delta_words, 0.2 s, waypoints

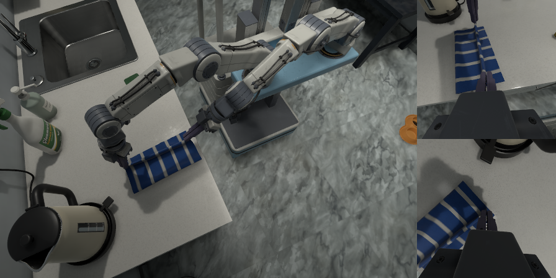R -320 672 199, -19 97 -15, -94 -13 33, 2. L -109 674 297, -71 67 -22, -30 0 95, 2. Camera 1630, -5 92 39, 100 5 0

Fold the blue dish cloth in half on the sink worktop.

R left 7 down 17 away 14 tipaway 0 open 3 L left 6 down 17 away 15 tipaway 0 close 1
